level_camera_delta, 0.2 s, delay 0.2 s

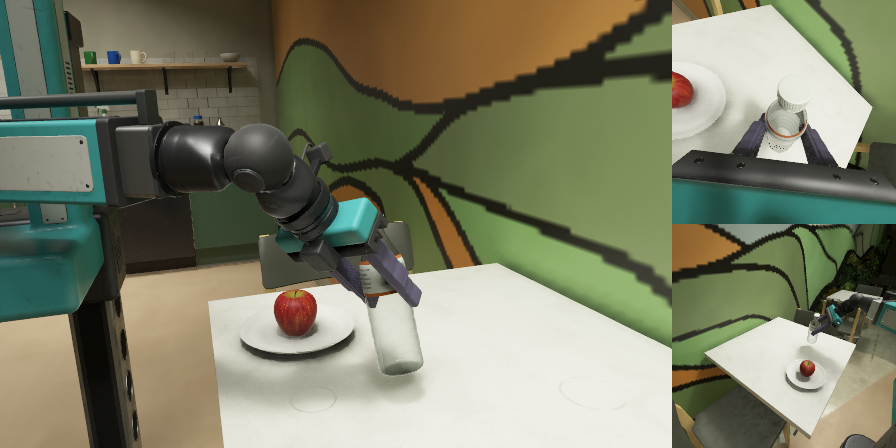R 64 251 642, 55 74 39, 76 -24 -60, 57. Camera 1118, -1 23 97, 100 4 0

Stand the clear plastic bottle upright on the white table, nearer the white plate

R480519493518499513497
